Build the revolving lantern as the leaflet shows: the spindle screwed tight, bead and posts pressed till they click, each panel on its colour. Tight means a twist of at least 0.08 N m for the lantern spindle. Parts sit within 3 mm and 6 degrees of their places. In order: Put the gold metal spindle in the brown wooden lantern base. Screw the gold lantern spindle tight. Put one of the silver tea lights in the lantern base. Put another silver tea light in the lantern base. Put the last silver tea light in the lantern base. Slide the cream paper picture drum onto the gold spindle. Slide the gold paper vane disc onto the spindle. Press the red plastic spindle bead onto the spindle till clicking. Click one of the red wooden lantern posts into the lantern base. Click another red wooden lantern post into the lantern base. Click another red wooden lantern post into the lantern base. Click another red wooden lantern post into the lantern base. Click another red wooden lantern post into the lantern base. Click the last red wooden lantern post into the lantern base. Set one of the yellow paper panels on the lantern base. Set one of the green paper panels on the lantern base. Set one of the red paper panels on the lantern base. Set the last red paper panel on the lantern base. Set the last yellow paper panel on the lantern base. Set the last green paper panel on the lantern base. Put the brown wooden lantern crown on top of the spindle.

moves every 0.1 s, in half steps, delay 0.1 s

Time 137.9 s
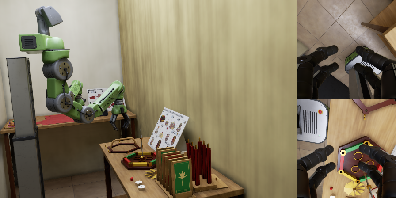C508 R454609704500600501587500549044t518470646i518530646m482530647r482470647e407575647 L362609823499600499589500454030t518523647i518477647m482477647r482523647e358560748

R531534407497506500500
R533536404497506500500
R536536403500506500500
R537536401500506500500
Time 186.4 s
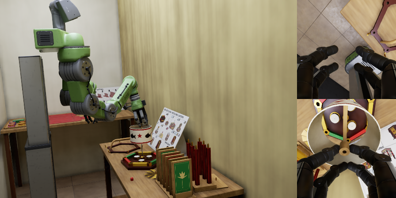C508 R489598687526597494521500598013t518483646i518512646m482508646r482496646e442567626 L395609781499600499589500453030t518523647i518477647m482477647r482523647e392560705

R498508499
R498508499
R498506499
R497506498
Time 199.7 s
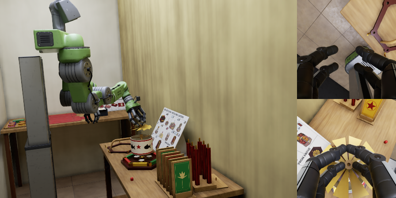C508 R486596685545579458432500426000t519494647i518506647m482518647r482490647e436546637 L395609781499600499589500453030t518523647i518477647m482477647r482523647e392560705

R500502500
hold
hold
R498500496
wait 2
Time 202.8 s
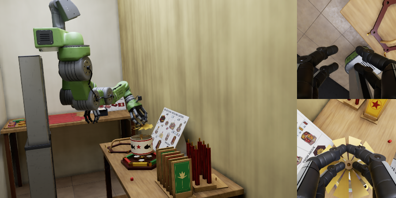C508 R487596687545579459433501426000t519494647i518506647m482518647r482490647e437548639 L395609781499600499589500453030t518523647i518477647m482477647r482523647e392559705

R491500489
hold
hold
R498498496
hold
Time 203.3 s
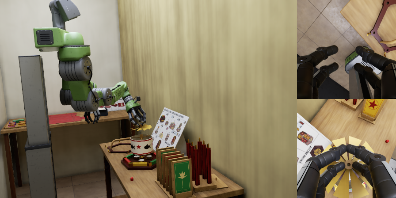C508 R486596686545579459432500426000t519494647i518506647m482518647r482490647e436548638 L395609781499600499589500453030t518523647i518477647m482477647r482523647e392559705

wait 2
R501502498
R500506500
R500506500
R498504499
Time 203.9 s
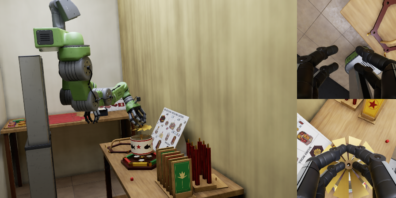C508 R487597687545579458432500426000t519494647i518506647m482518647r482490647e437548638 L395609781499600499589500453030t518523647i518477647m482477647r482523647e392559705

R500506497
R498508496
R500510497
R501510498
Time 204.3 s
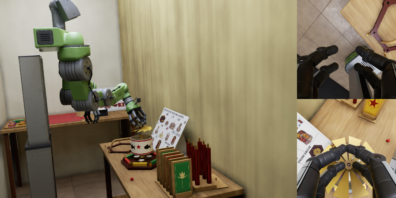C508 R487599687545579459432500426000t519494647i518506647m482518647r482490647e437549638 L395609781499600499589500453030t518523647i518477647m482477647r482523647e392559705

R501508498
R498508499
hold
hold
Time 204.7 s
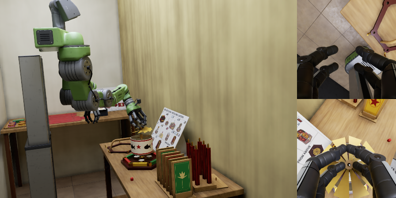C508 R487600687545579459432500426000t519494647i518506647m482519647r482490647e437550639 L395609781500600499589500453030t518523647i518477647m482477647r482523647e392559705

hold
R498506496
R497506493
R495506494
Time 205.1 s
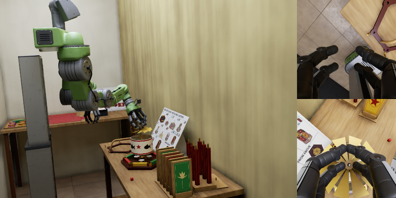C508 R487600687545579459432500426000t519494647i518506647m482519647r482490647e437550638 L395609781499600499589500453030t518523647i518477647m482477647r482523647e392559705

R493506495
R494508498
hold
R498510496
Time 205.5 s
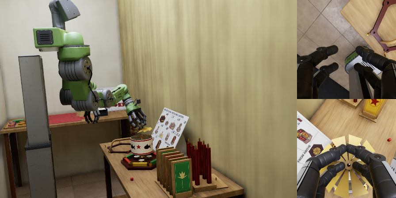C508 R486600687545579459432500426000t519494647i518506647m482518647r482490647e437550639 L395609781499600499589500453030t518523647i518477647m482477647r482523647e392559705

R499512494
hold
hold
R500514493
R498514492
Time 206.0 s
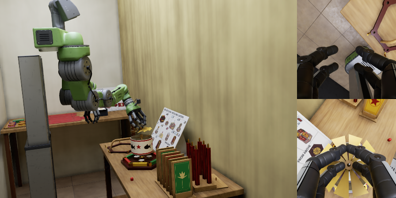C508 R487600687545579459432501426000t519494647i518506647m482518646r482490647e437550639 L395609781500600499589500453030t518523647i518477647m482477647r482523647e392559705

hold
R496514492
R496516492
R496516495
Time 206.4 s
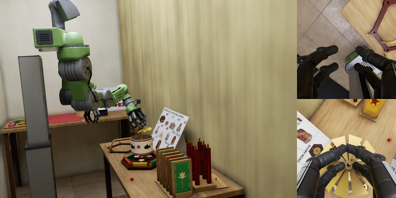C508 R486600687545579459432501426000t519494647i518506647m482518646r482490647e437550638 L395609781500600499589500453030t518523647i518477647m482477647r482523647e392559705

R497518493
R498520492
hold
hold
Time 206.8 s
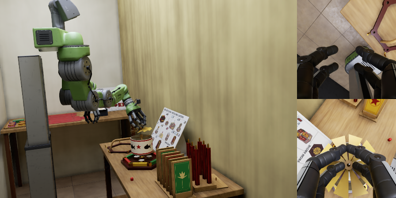C508 R487600687546579459432501426000t519494647i518506647m482518646r482490647e437550638 L395609781500600499589500453030t518523647i518477647m482477647r482523647e392559705

R500522490
hold
R496524488
R495524487
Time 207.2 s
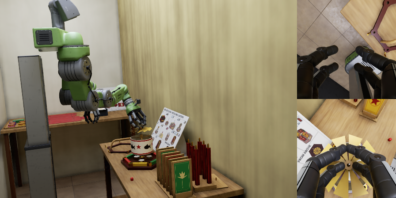C508 R487600687545579460433501426000t519494647i518506647m482518646r482490646e437551638 L395609781500600499589500453030t518523647i518477647m482477647r482523647e392559705

R494526491
R495526494497500500500
R501518496
R500504497
